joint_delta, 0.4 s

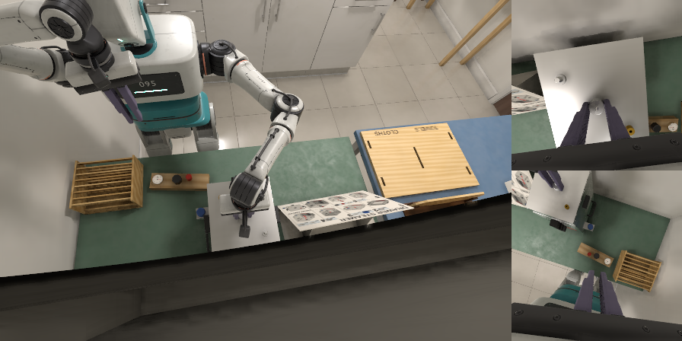R joints 145 17 -91 93 -40 99 -108, 302 -19 501, 8 4 -100, 15 -99 -3, 12. L joints 97 34 -81 72 92 -104 36, 556 235 280, 0 0 -100, -3 -100 0, 31. Torso joints 370. Base. Camera 723 187 1056, -37 14 -92, 18 98 8

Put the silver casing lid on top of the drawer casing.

R500501500501500500501500 L497503500506499502503469
